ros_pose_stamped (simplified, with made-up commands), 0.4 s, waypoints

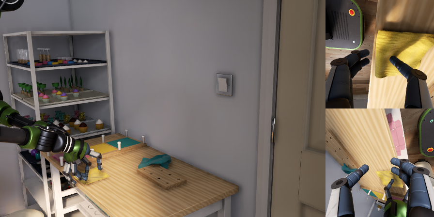R 346 -188 882, 47 9 -88, -85 32 -43, 50, tips 0 -34 145, 12 33 146, -12 33 146. L 360 -19 795, 13 0 -99, 99 4 13, 46, tips 0 32 146, 12 -31 146, -12 -31 147. Base. Camera -134 -1303 1383, 59 78 -21, 80 -60 -3
right_pose: {position: {x: 0.3458, y: -0.1877, z: 0.8822}, orientation: {x: -0.575, y: 0.780, z: -0.109, w: 0.224}}
right_gripper: {position: 0.0499}
right_thumb: {thumb_x: 0.0000, thumb_y: -0.0340, thumb_z: 0.1454}
right_index: {index_x: 0.0115, index_y: 0.0325, index_z: 0.1464}
right_middle: {middle_x: -0.0115, middle_y: 0.0334, middle_z: 0.1463}
left_pose: {position: {x: 0.3596, y: -0.0187, z: 0.7954}, orientation: {x: 0.690, y: 0.721, z: 0.046, w: 0.045}}
left_gripper: {position: 0.0456}
left_thumb: {thumb_x: 0.0000, thumb_y: 0.0316, thumb_z: 0.1457}
left_index: {index_x: 0.0115, index_y: -0.0313, index_z: 0.1462}
left_middle: {middle_x: -0.0115, middle_y: -0.0309, middle_z: 0.1469}
base: {forward: 0.0000, left: 0.0000, turn_left: 0.000}

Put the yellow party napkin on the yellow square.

right_pose: {position: {x: 0.3460, y: -0.1878, z: 0.8820}, orientation: {x: -0.575, y: 0.780, z: -0.108, w: 0.224}}
right_gripper: {position: 0.0503}
right_thumb: {thumb_x: 0.0000, thumb_y: -0.0343, thumb_z: 0.1459}
right_index: {index_x: 0.0115, index_y: 0.0328, index_z: 0.1465}
right_middle: {middle_x: -0.0115, middle_y: 0.0335, middle_z: 0.1462}
left_pose: {position: {x: 0.3563, y: -0.0178, z: 0.7855}, orientation: {x: 0.681, y: 0.713, z: 0.117, w: 0.114}}
left_gripper: {position: 0.0458}
left_thumb: {thumb_x: 0.0000, thumb_y: 0.0312, thumb_z: 0.1458}
left_index: {index_x: 0.0115, index_y: -0.0314, index_z: 0.1462}
left_middle: {middle_x: -0.0115, middle_y: -0.0308, middle_z: 0.1470}
